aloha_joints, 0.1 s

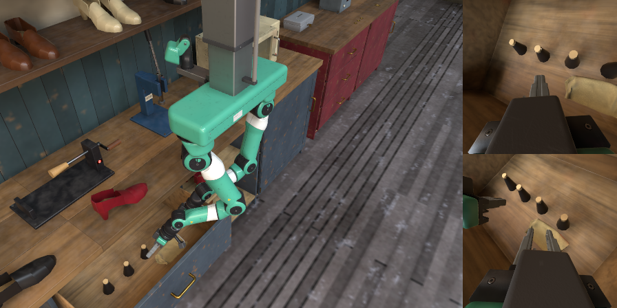R joints -73 5 83 -12 -49 44, 164 219 768, 33 56 -76, 61 -74 -29, 26. L joints 44 -33 115 -5 -46 -22, 158 375 758, 38 46 -80, 41 -86 -30, 0. Torso joints 296. Base. Camera -680 920 2139, 45 -61 -65, -80 -59 0
[0.776, -0.574, 2.005, -0.083, -0.796, -0.384, 0.00, -1.281, 0.089, 1.451, -0.204, -0.856, 0.776, 0.33, 0.296, 0.000, 0.000, 0.000]

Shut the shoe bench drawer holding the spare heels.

[0.889, -0.559, 2.103, -0.148, -0.762, -0.348, 0.00, -1.244, 0.027, 1.670, -0.106, -0.841, 0.672, 0.33, 0.296, 0.000, 0.000, 0.000]
